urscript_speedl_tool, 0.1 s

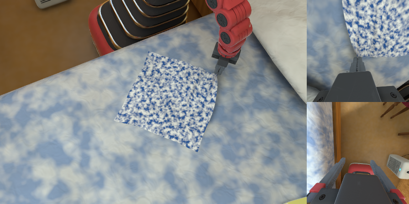R -587 837 712, 0 100 0, -43 0 90, 80. L 250 962 536, 0 100 0, -94 0 35, 2. Camera 1617, 2 92 40, 100 -2 0

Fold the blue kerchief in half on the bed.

speedl(in_tool([0.000, 0.001, 0.000, 0.00, 0.00, 0.00]), a=5) # right
rq_move(0) # right
speedl(in_tool([-0.001, 0.032, -0.105, 0.00, 0.00, 0.00]), a=5) # left
rq_move(239) # left
